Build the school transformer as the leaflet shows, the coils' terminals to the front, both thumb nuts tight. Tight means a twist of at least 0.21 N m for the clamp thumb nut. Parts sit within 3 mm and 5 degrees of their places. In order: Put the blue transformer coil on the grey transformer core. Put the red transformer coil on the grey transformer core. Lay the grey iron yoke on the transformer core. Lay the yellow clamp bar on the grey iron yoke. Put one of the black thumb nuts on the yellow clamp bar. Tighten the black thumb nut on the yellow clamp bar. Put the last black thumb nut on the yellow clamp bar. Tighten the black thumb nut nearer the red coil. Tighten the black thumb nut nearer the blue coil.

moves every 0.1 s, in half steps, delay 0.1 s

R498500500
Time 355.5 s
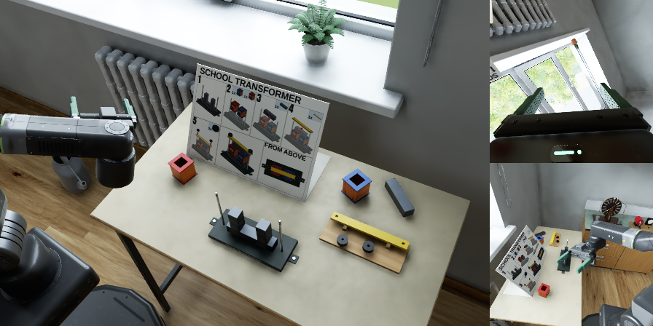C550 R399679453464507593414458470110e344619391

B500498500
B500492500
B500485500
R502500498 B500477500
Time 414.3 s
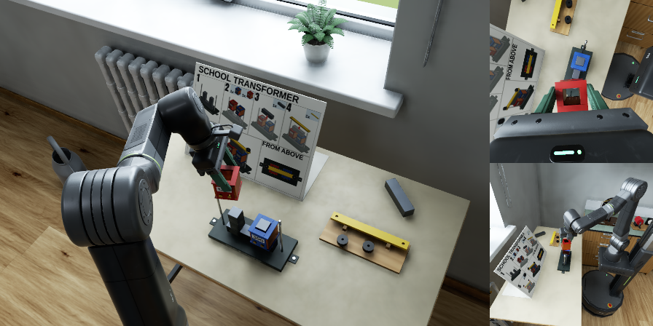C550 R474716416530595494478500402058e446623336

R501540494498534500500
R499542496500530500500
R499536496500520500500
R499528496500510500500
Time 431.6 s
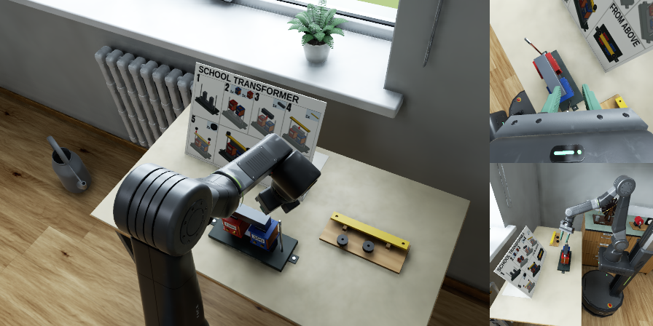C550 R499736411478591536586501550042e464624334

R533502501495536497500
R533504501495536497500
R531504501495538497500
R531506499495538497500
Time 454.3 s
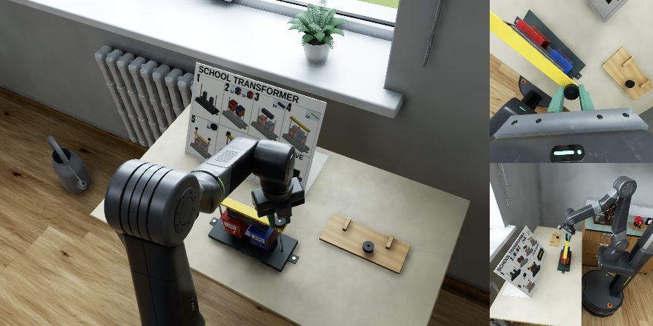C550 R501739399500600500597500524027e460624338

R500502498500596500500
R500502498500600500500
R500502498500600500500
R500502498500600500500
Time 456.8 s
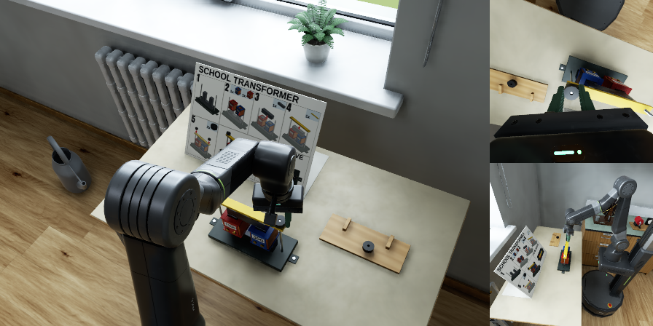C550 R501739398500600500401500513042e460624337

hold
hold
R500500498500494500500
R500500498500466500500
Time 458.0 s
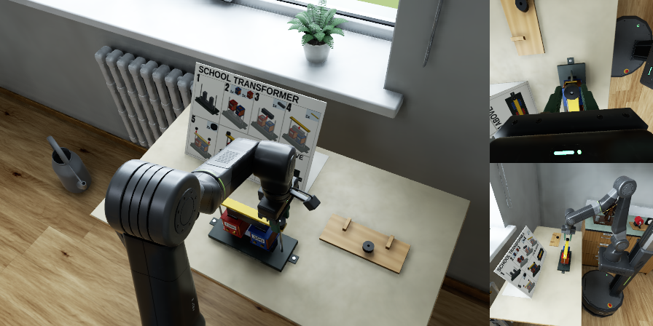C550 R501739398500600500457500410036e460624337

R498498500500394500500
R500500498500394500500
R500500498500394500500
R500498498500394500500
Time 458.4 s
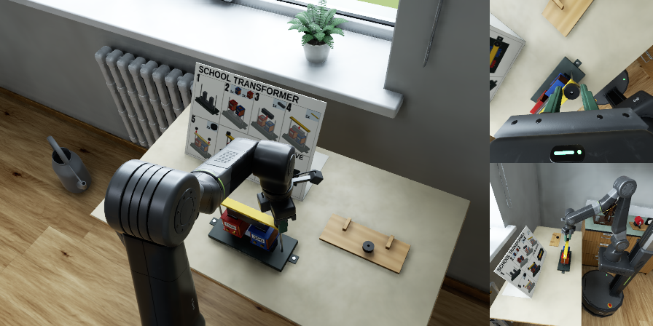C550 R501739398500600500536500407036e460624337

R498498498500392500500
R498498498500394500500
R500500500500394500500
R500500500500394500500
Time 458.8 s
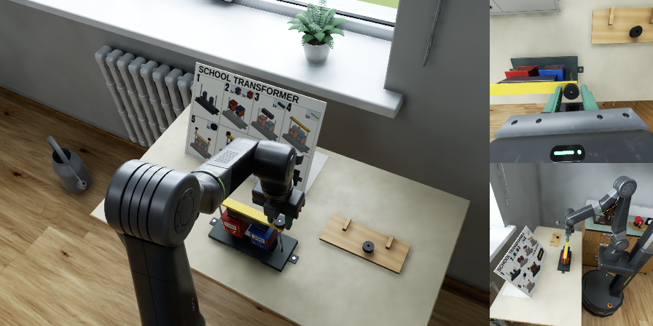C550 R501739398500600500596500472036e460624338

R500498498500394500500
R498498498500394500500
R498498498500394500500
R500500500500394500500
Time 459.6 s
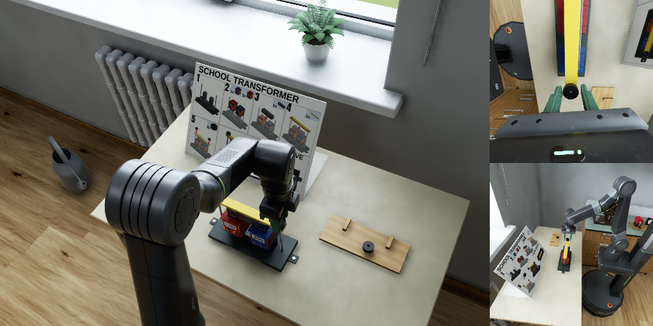C550 R501739398500600500522500597036e460624337

R500500498500394500500
R500498498500404500500
R500498500500422500500
R500498500500454500500
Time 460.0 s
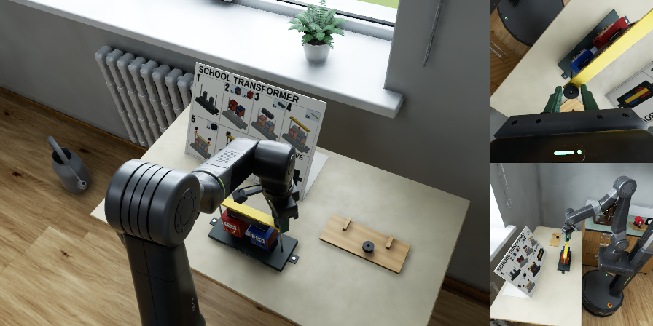C550 R501739398500600500450500586036e460624337

R498500498500484500500
R498500498
R500498498500500500464
hold
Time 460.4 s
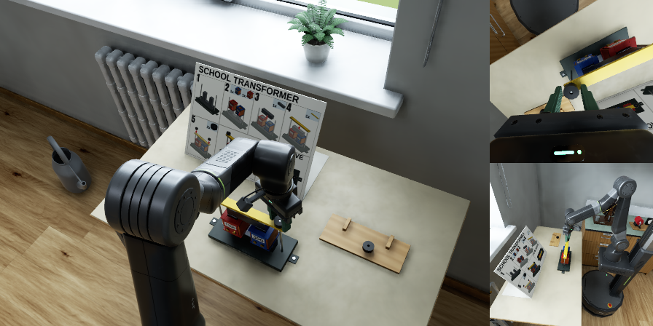C550 R501739398500600500438500579036e460624338

hold
R498500500
R498500498500506500500
R498500498502534500500
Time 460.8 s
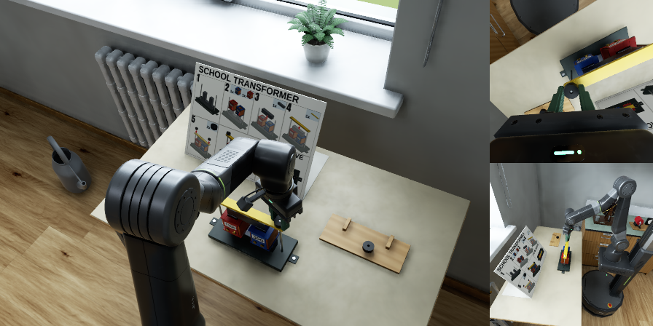C550 R501739398500600499438500579027e460624338

R498500498500566500500
R498500498500590500500
R498500500500602500500
R498500500500606500500
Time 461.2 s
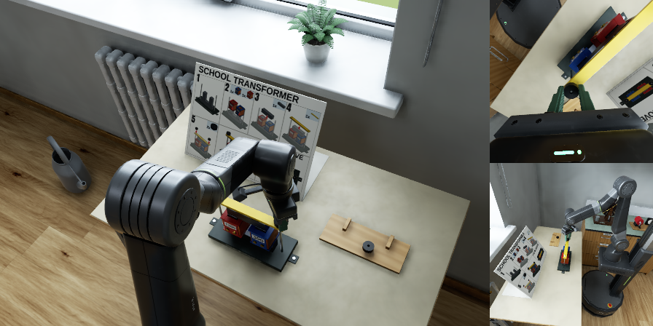C550 R501739398500600500488500599027e460624337

R498500500500606500500
R498500500500606500500
R498500500500606500500
R500500500500606500500
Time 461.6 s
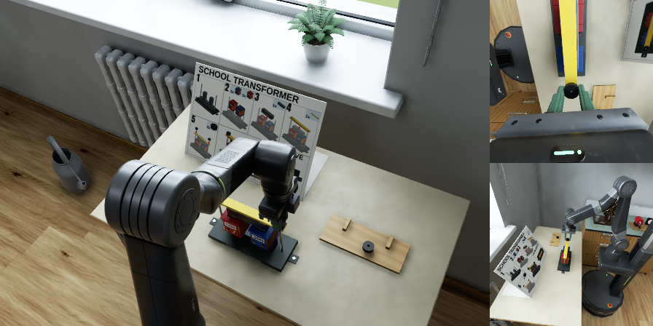C550 R501739398500600500556500583027e460624337

R500500502500606500500
R500500502500606500500
R500500502500606500500
R500500502500606500500
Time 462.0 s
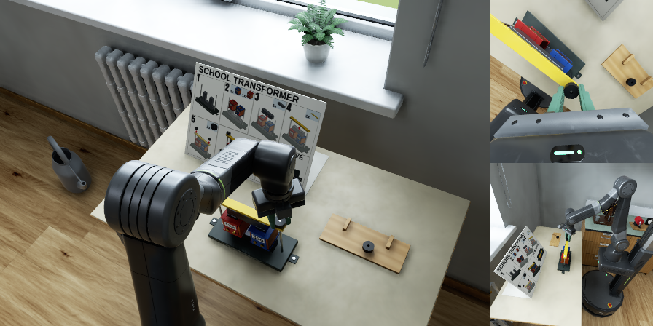C550 R501739398500600500599500517027e460624337

R500500502500606500500
R500500502498608500500
R502500502498608500500
R502500500500606500500
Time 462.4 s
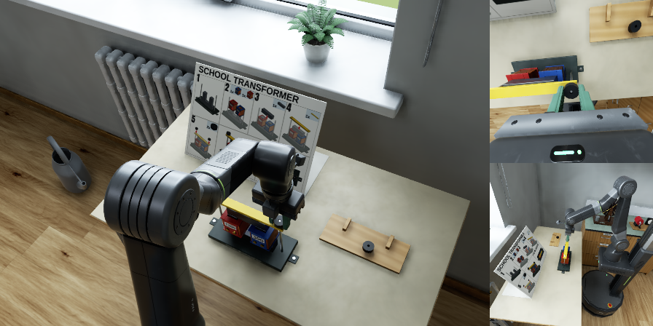C550 R501739398500600500579500439027e460624337

R502500500500606500500
R502500500498606500500
R502500500498606500500
R502500500500606500500
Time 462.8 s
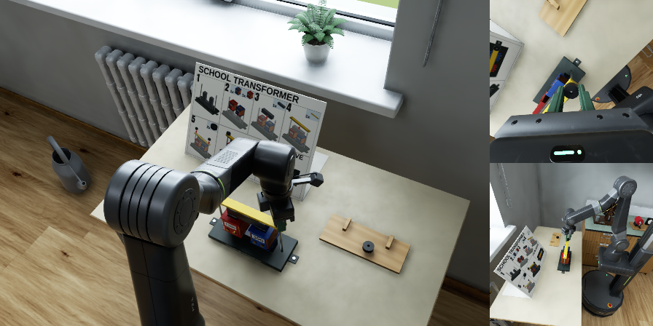C550 R501739398499600500511500401027e460624337

R502500500498606500500
R502500498498606500500
R502500498498606500500
R502500498498606500500
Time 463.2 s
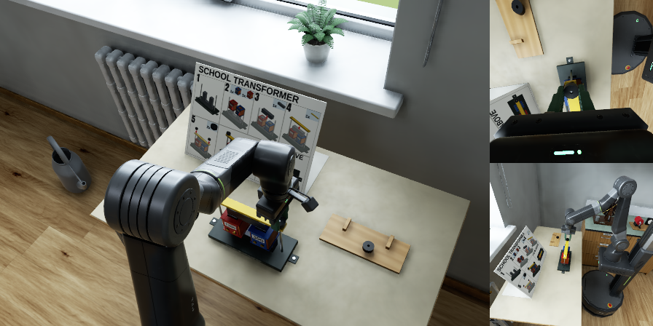C550 R501739398500600500435500424027e460624337

R500500498500606500500
R500500498500596500500
R500500498498580500500
R500500498500546500500
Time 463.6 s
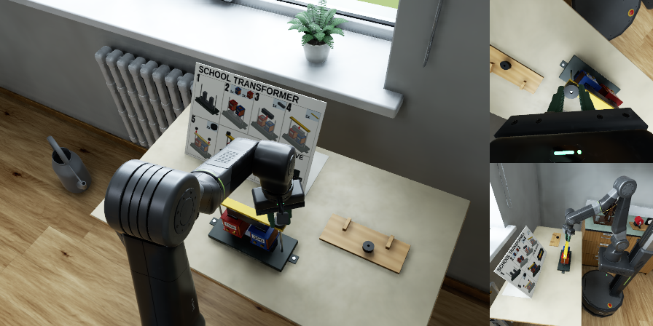C550 R501739399500600500400500499027e460624337

R500500498500516500500
hold
hold
R500500498500498500515
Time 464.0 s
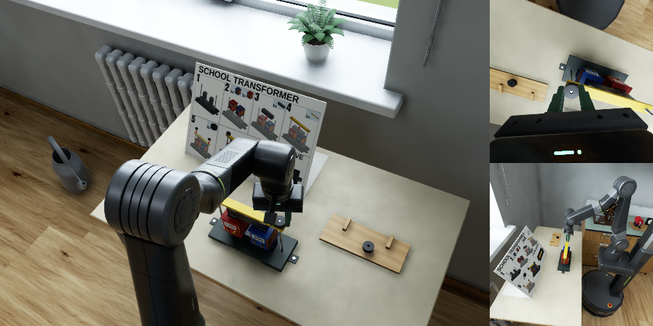C550 R501739399500600500401500513027e460624337

R500500498500498500509
hold
hold
hold
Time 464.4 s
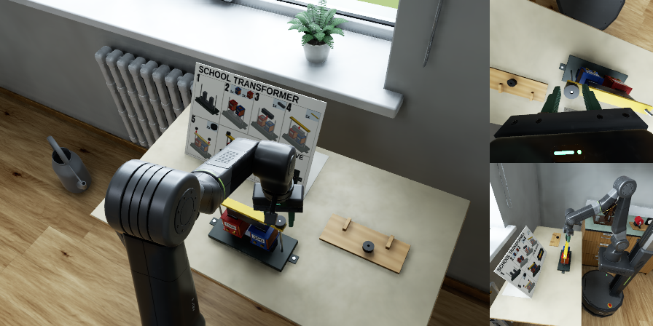C550 R501739398500600500401500512042e460624337

hold
R498498498500496500500
R498498498500466500500
R500500500500434500500
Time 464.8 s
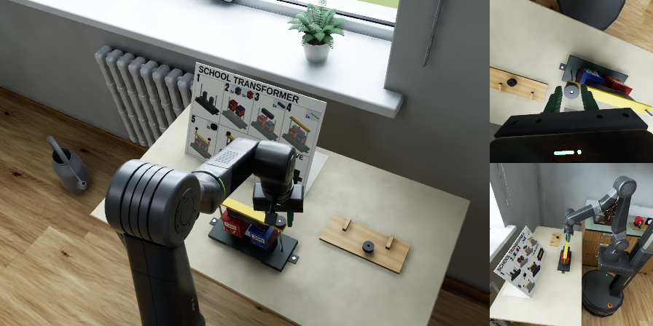C550 R501739398500600500401500511036e460624337

R500500500500412500500
R500500498500400500500
R498498498500394500500
R498498498500394500500
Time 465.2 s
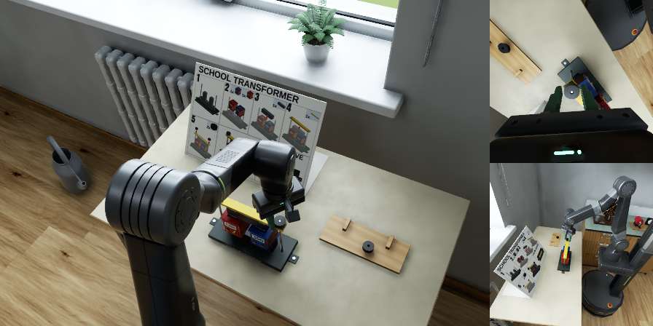C550 R501739398500600500413500451036e460624338

R500498498500394500500
R500500498500394500500
R500500500500394500500
R498500500500394500500
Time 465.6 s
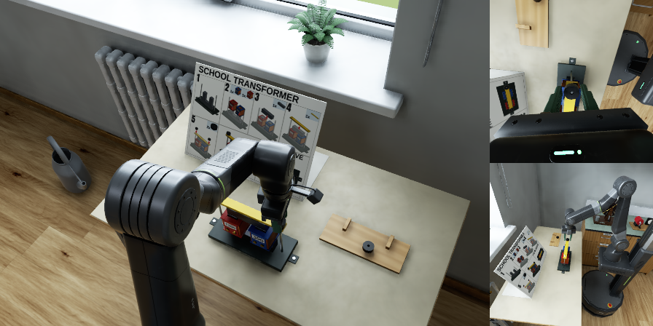C550 R501739398500600500486500401036e460624338

R498498498500394502500
R500498498500394502500
R500498498500394500500
R500500500500394500500
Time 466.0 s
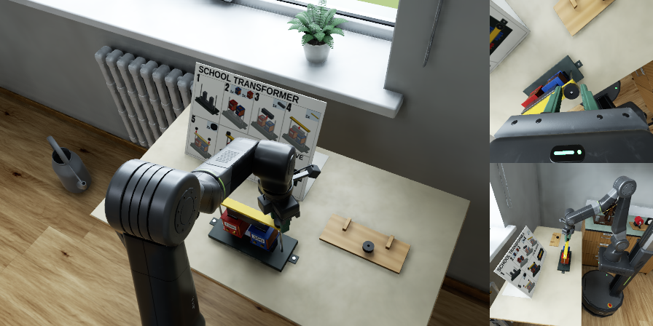C550 R501739398500600500554500416036e460624338

R498500500500394500500
R500500498500394500500
R500498498502392500500
R500498498502394500500
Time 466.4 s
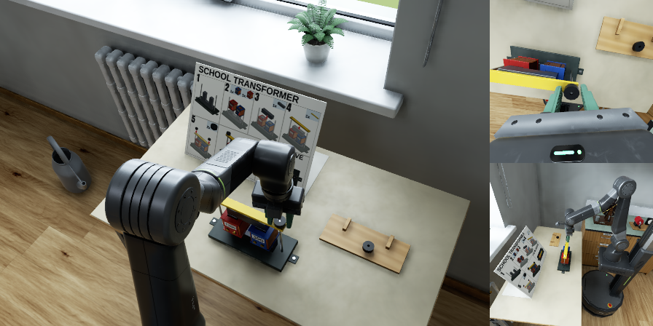C550 R501739398500600500598500482036e460624338

R498498498500394500500
R498500498500394500500
R498500500500394500500
R500498498500394500500
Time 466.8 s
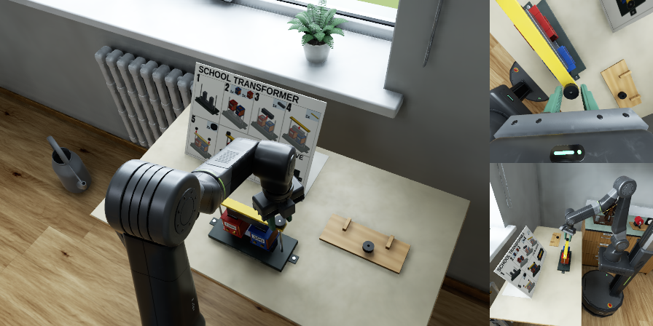C550 R501739398500600500574500567036e460624338

R500498498500394500500
R500498498500394500500
R498500500500394500500
R498500500502396500500
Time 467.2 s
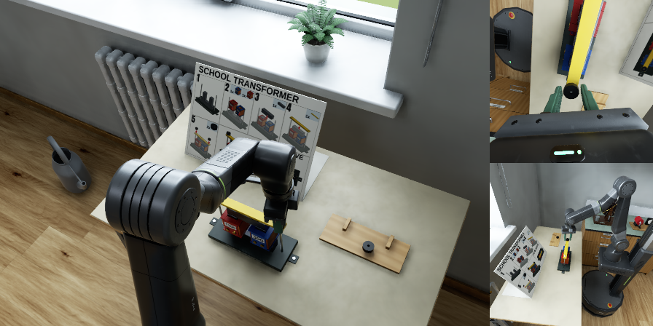C550 R501739398500600499502501600036e460624338

R500500498502404500500
R500498498500420500500
R500498498500454500500
R500498500500484500500
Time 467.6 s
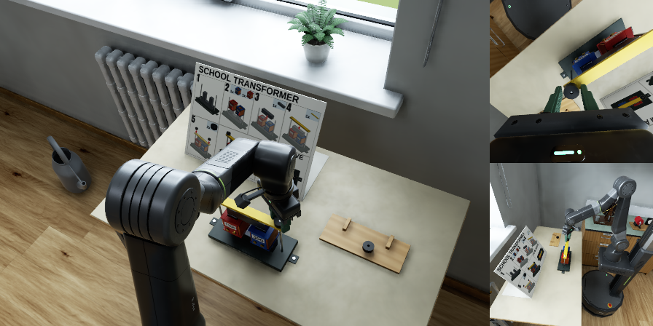C550 R501739398500600500444500583036e460624338

hold
R498500498500500500464
R498500498
hold
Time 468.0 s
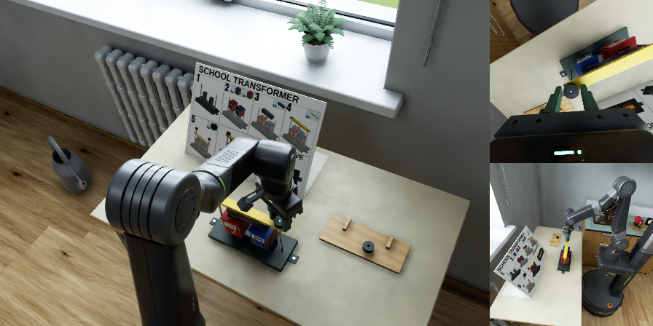C550 R501739398500600500438500579036e460624338

hold
hold
hold
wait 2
R500498500500506500500
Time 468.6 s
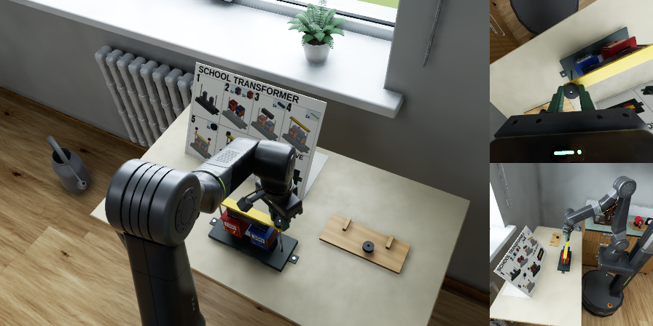C550 R501739398500600500438500579027e460624338

R500498500500534500500
R500498500500566498500
R500498500500590498500
R498498500500602500500
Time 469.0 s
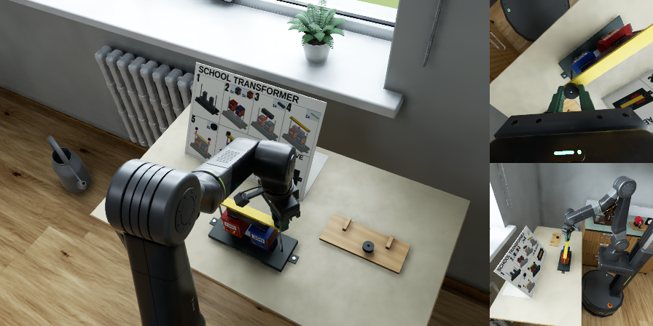C550 R501739398500600500469500595027e460624338

R498498500500606500500
R500500500500606498500
R500500500500606500500
R500500500500606500500
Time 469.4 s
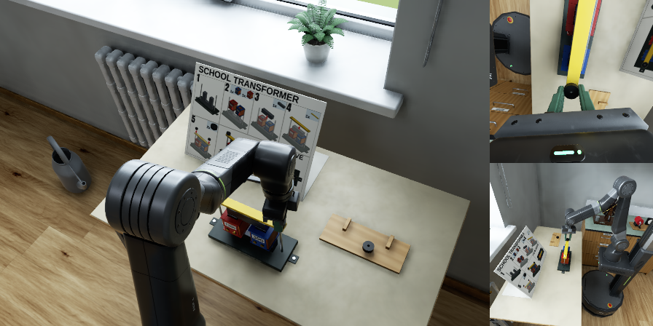C550 R501739398500600500538500593027e460624338

R500500500500608500500
R500500500500608500500
R500500500498606500500
R500500500498606500500
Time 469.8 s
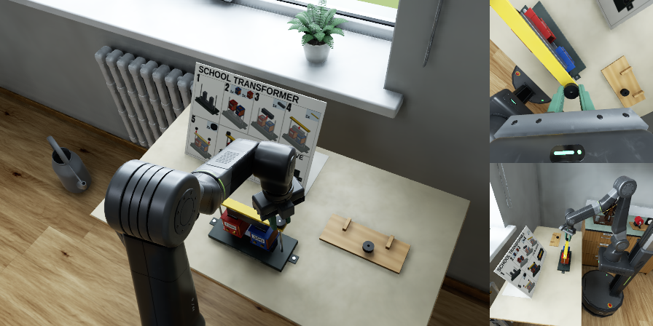C550 R501739398500600500593500536027e460624337

R500500500500606500500
R500500500500606500500
R500500500500608500500
R500500500500608500500
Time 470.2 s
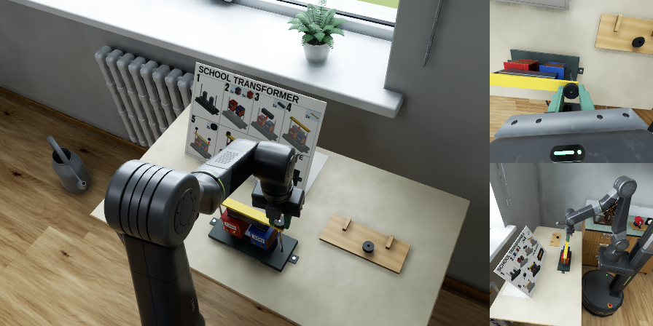C550 R501740398500600500590500457027e460624337

R500500500500606500500
R502500500498606500500
R502500500498606500500
R502500500500606500500
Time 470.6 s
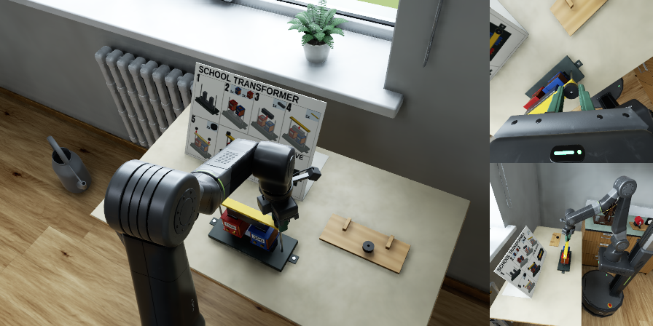C550 R501740398500600500521500402027e460624338

R502500500500608500500
R502500500498608500500
R502500500498606500500
R500500498500606500500
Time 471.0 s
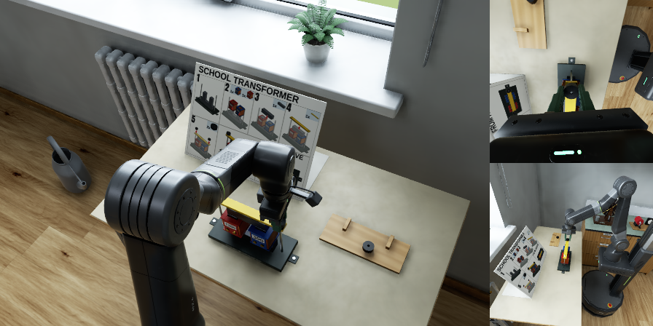C550 R501740398500600500451500413027e460624338

R500500498500606500500
R500500498500604500500
R500500498500596500500
R500500498500580500500
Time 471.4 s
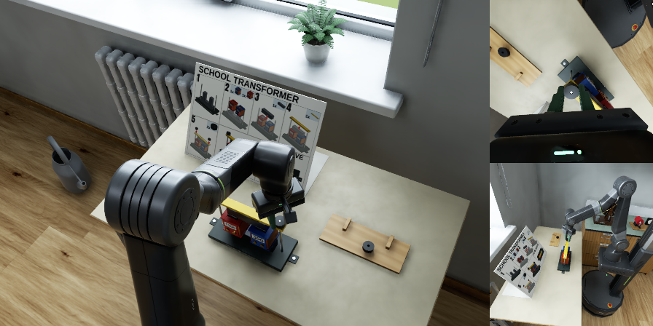C550 R501740398500600500401500483027e460624338

R500500498500546500500
R500500498500516500500
hold
hold
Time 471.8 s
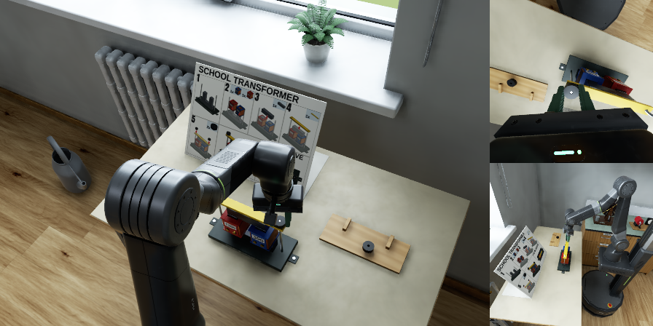C550 R501740398500600500401500513027e460624338

R500500498500500500515
R500500498500500500509
hold
hold
hold
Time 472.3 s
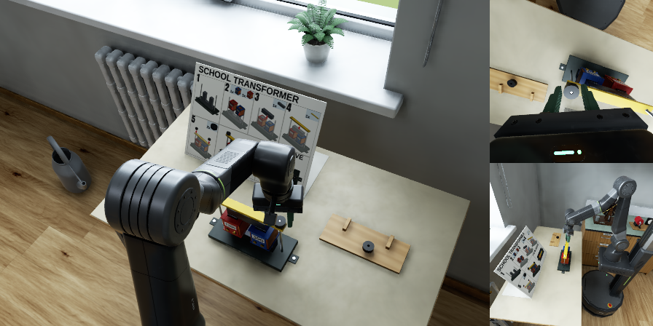C550 R501740398500600500401500513042e460624338

hold
R498498500500494500500
R498498500500466500500
R500498498500434500500
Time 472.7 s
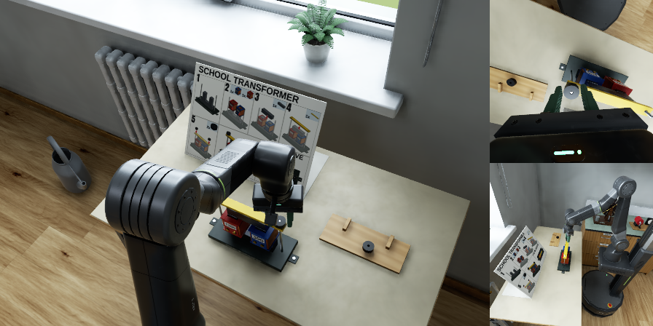C550 R501740398500600500400500501036e460624338

R500498498500412500500
R500500498500400500500
R498500500500394500500
R498498500500394500500
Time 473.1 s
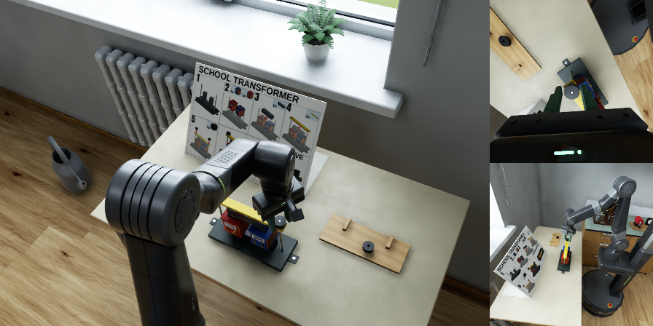C550 R501740398500600500418500442036e460624338

R500498498500394500500
R500498498500394500500
R500500498500394502500
R498500498500394502500
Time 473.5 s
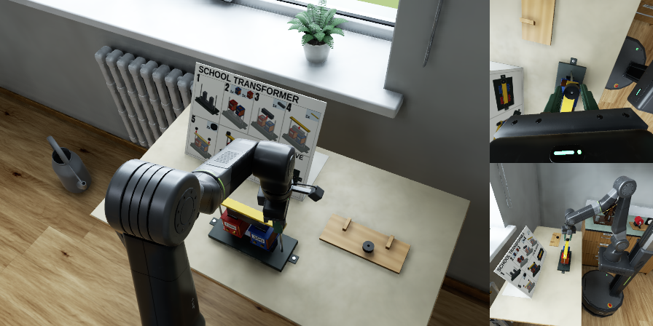C550 R501740398500600500486500401036e460624338

R500498500500394500500
R500498500500392500500
R498498498500392500500
R498500498500394500500
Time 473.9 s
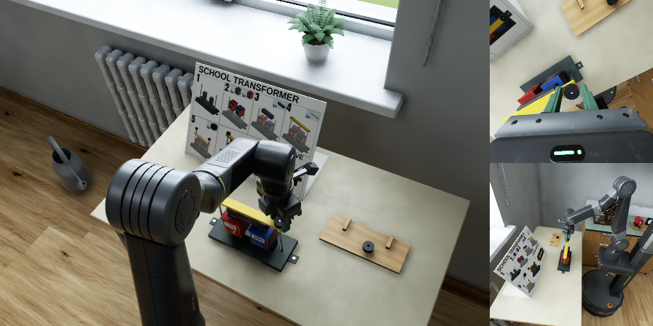C550 R501740398500600500563500422036e460624338

R500498498500394500500
R500498500500394500500
R500498500502394500500
R498500498502394500500
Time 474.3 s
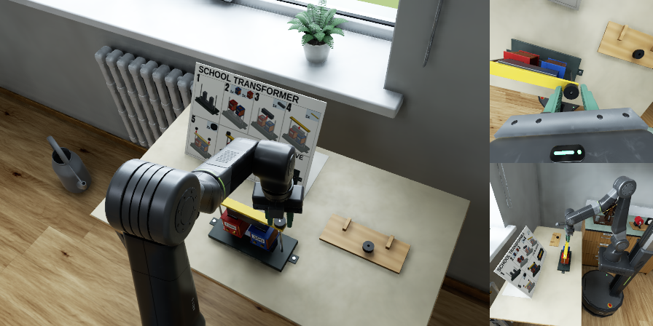C550 R501739399500600500600500503036e460624338

R498500498500394500500
R500498498500394500500
R500498498500394500500
R500498498500394500500
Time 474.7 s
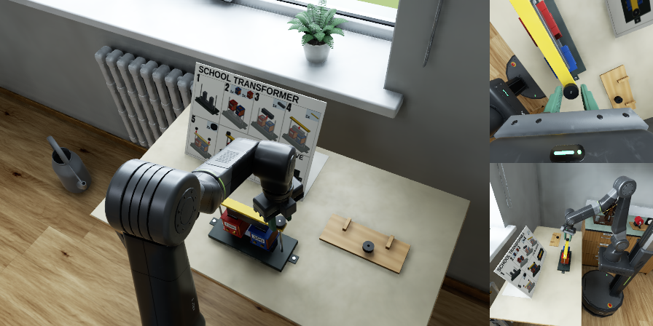C550 R501739398500600500574500567036e460624338

R498498500500394500500
R498500500500394500500
R500500498500394500500
R500498498502396500500
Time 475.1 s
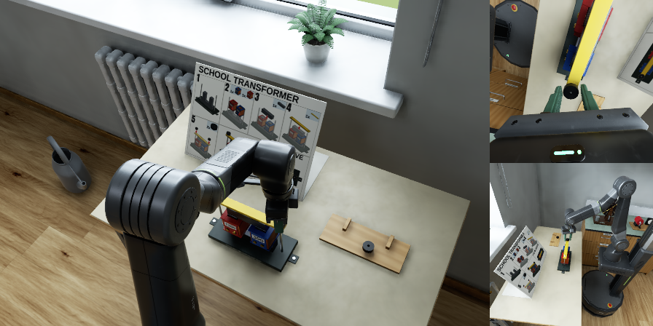C550 R501739398500600499492501600036e460624338

R500498498502404500500
R498498498500420500500
R498500500500454500500
R500500500
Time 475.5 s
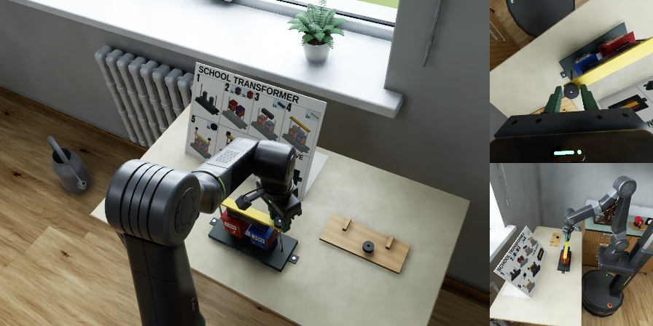C550 R501739398500600500441500581036e460624338

R500500498500498500500
R500498498500500500464
hold
hold
hold
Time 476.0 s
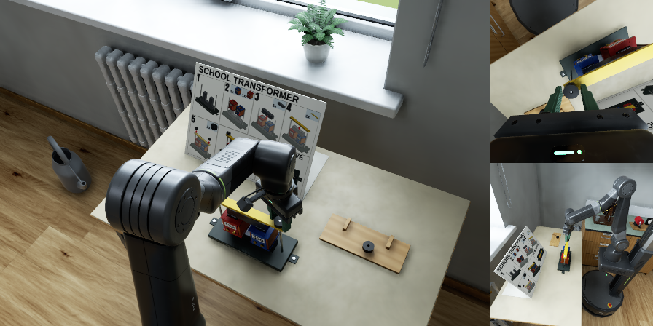C550 R501739398500600500439500579032e460624338

hold
hold
R498500498500506500500
R498500498500534500500
R498500498500566500500
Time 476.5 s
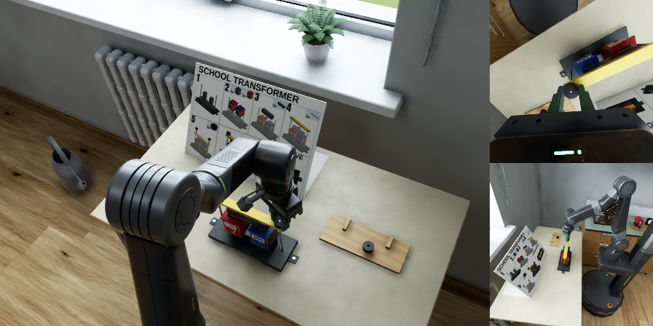C550 R501739398500600500443500582027e460624338

R498500498500588500500
R498500500500600500500
R498500500500606500500
R498500500500606500500
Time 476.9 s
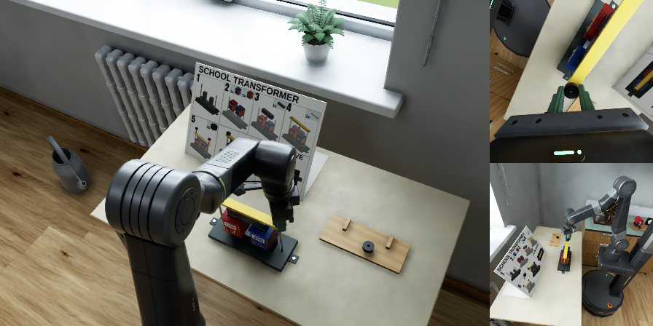C550 R501739398500600500498500600027e460624338

R498500500498606500500
R498500500498606500500
R500500500498606500500
R500500500498606500500
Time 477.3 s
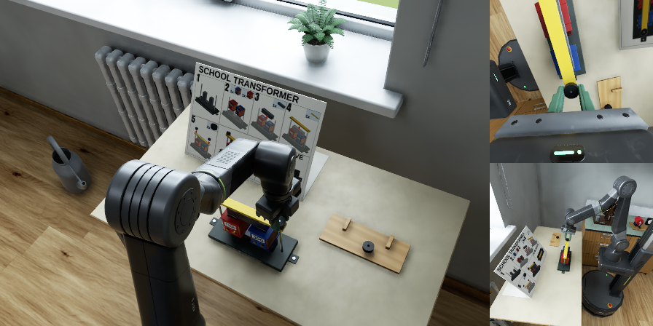C550 R501739398500600500571500570027e460624337

R500500502498606500500
R500500502500606500500
R500500502500606500500
R500500502500608500500
